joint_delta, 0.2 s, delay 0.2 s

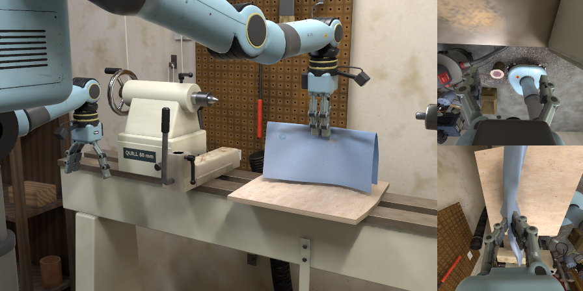R joints 65 10 30 6 -89 -99, 678 -347 1058, 10 1 -99, -99 0 -10, 3. L joints 24 0 78 0 -102 0, 502 241 909, 0 0 -100, 0 -100 0, 104. Torso joints 604. Camera -486 -761 1297, 84 50 -22, 51 -86 0

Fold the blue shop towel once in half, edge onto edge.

R441504594508453511497 L500500501500500500500
